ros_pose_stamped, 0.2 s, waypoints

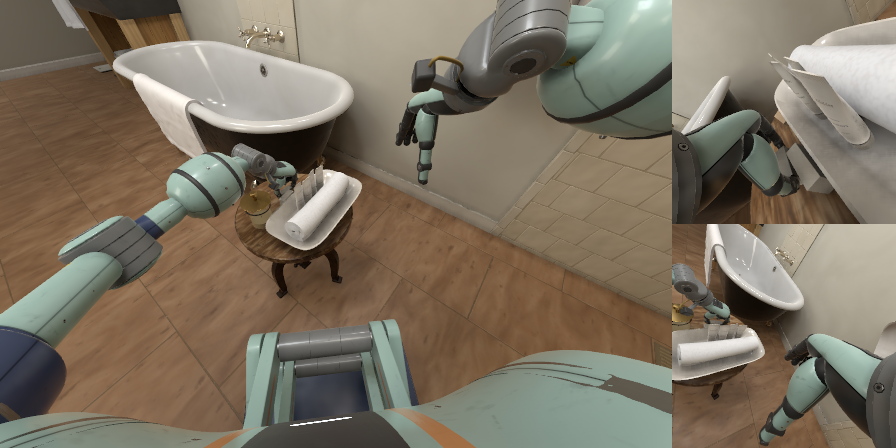R 458 -181 771, 0 0 -100, 100 0 0, 96, tips 15 -12 123, 21 106 124, 4 106 125, -13 107 122. L 716 101 489, 15 15 -98, -72 69 -1, 27, tips 15 -17 124, 16 -73 125, 6 -44 72, -10 -40 64. Camera 121 -8 1003, 64 -7 -77, -10 -99 0
right_pose: {position: {x: 0.4580, y: -0.1813, z: 0.7712}, orientation: {x: 0.707, y: 0.707, z: -0.001, w: 0.000}}
right_gripper: {position: 0.0960}
right_thumb: {thumb_x: 0.0149, thumb_y: -0.0120, thumb_z: 0.1231}
right_index: {index_x: 0.0211, index_y: 0.1056, index_z: 0.1242}
right_middle: {middle_x: 0.0039, middle_y: 0.1063, middle_z: 0.1253}
right_ring: {ring_x: -0.0126, ring_y: 0.1067, ring_z: 0.1216}
left_pose: {position: {x: 0.7158, y: 0.1007, z: 0.4894}, orientation: {x: -0.391, y: 0.914, z: 0.038, w: 0.098}}
left_gripper: {position: 0.0270}
left_thumb: {thumb_x: 0.0151, thumb_y: -0.0165, thumb_z: 0.1244}
left_index: {index_x: 0.0156, index_y: -0.0733, index_z: 0.1251}
left_middle: {middle_x: 0.0063, middle_y: -0.0436, middle_z: 0.0717}
left_ring: {ring_x: -0.0100, ring_y: -0.0403, ring_z: 0.0636}

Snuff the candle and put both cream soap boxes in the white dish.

left_pose: {position: {x: 0.7167, y: 0.1008, z: 0.4990}, orientation: {x: -0.391, y: 0.914, z: 0.038, w: 0.098}}
left_gripper: {position: 0.0118}
left_thumb: {thumb_x: 0.0161, thumb_y: -0.0320, thumb_z: 0.1215}
left_index: {index_x: 0.0172, index_y: -0.0583, index_z: 0.1221}
left_middle: {middle_x: 0.0063, middle_y: -0.0436, middle_z: 0.0687}
left_ring: {ring_x: -0.0100, ring_y: -0.0403, ring_z: 0.0606}
